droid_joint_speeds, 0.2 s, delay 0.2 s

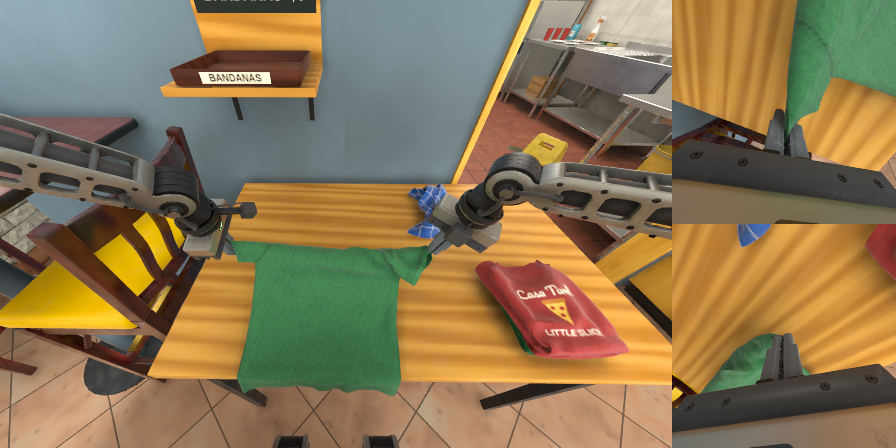R joints 85 61 -96 113 -99 67 -93, 435 -220 138, 17 18 -97, -53 -81 -24, 2. L joints -58 139 30 114 -99 41 -20, 446 241 120, 26 0 -96, -96 0 -26, 4. Torso joints 449. Base. Head 0 45. Camera 121 0 525, 71 0 -71, 0 -100 0

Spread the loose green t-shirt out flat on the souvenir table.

[0.15, 0.03, 0.05, 0.04, 0.14, 0.14, -0.01, 0.96, 0.20, -0.05, 0.02, 0.06, 0.21, 0.12, -0.16, 0.95, -0.069, 0.000, 0.000, 0.00, 0.00, 0.00]
